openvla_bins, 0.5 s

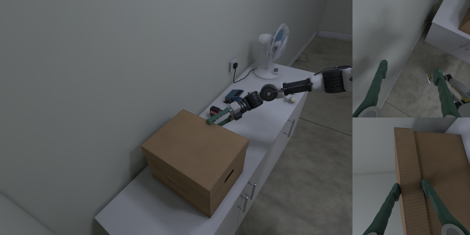R 181 37 1102, -86 51 -2, 30 53 80, 59. L 419 404 76, -30 68 67, 35 -57 74, 124. Camera 1018, -11 -73 -67

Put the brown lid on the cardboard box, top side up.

128 128 128 128 128 127 171 128 128 128 128 128 128 255
